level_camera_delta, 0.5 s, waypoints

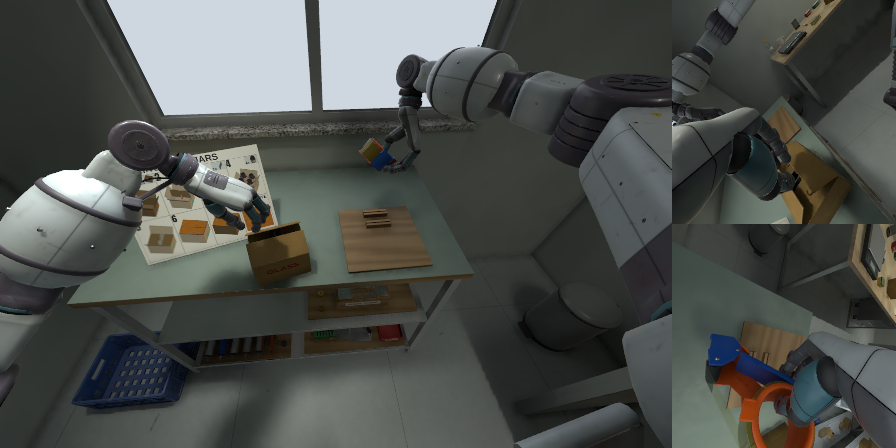R 157 423 685, -67 72 -16, 68 51 -53, 14, tips 22 41 152, 34 77 154, 9 74 153. L -218 427 414, 4 98 19, -100 4 1, 17, tips 22 -39 154, 30 -76 155, 6 -76 155. Base. Head -14 46. Camera 1498, 0 72 70, 100 0 0

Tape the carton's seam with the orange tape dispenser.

R454478462481523527486t504530488i497484494m499487494 L500500500500500500501t500501499i500501499m500500500 B500500500 E500499
